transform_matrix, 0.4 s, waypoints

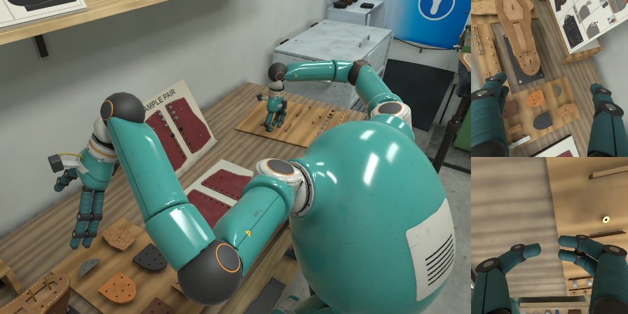R 515 -185 886, 0 1 -100, 31 -95 -1, 24, tips 0 -21 130, 12 20 131, -12 20 131. L 244 625 1129, 20 54 -82, 98 -7 19, 126, tips 0 75 145, 12 -74 147, -12 -74 147. Base. Camera -338 676 1611, 64 -50 -58, -62 -79 0
right matrix: 0.950 0.311 -0.002 0.515 0.311 -0.950 0.007 -0.185 0.000 -0.008 -1.000 0.886; gripper: 0.024; thumb: 0.000 -0.021 0.130; index: 0.012 0.020 0.131; middle: -0.012 0.020 0.131
left matrix: -0.045 0.980 0.196 0.244 0.840 -0.069 0.538 0.625 0.541 0.189 -0.820 1.129; gripper: 0.126; thumb: 0.000 0.075 0.145; index: 0.012 -0.074 0.147; middle: -0.012 -0.074 0.147
base: 0.000 0.000 0.000

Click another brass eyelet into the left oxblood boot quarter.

right matrix: 0.950 0.311 0.000 0.572 0.311 -0.950 0.000 -0.276 0.000 -0.001 -1.000 0.868; gripper: 0.023
left matrix: -0.045 0.980 0.195 0.244 0.840 -0.069 0.538 0.625 0.541 0.188 -0.820 1.129
